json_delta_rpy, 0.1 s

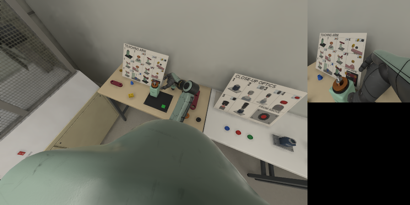R 625 85 167, 1 67 -74, 100 4 5, 48, tips 20 11 149, 20 104 150, 8 53 89, -13 49 80. Base. Head 16 60. Camera 94 18 785, 48 13 -87, 27 -96 0

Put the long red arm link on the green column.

{"arm": {"position": {"x": 0.7, "y": -9.8, "z": -3.5}, "rotation": {"roll": 2.5, "pitch": 0.2, "yaw": -3.1}, "grip": 0.37, "index": {"index_x": 0.0, "index_y": -2.1, "index_z": 0.1}}}
